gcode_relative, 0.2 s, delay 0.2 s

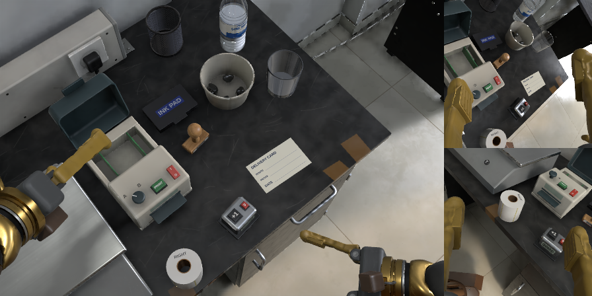R 305 52 225, 7 92 -38, 100 -7 0, 100. L 393 396 389, 81 -23 -53, 25 -68 68, 100. Camera 148 167 1017, 41 4 -91, 10 -99 0

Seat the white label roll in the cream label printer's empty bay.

T1 G91 G1 X6.5 Y28.2 Z-25.9 A-3.1 B-0.1 C2.7 S100.0
T2 G91 G1 X-6.6 Y-9.8 Z-24.3 A-6.9 B3.7 C0.3 S100.0
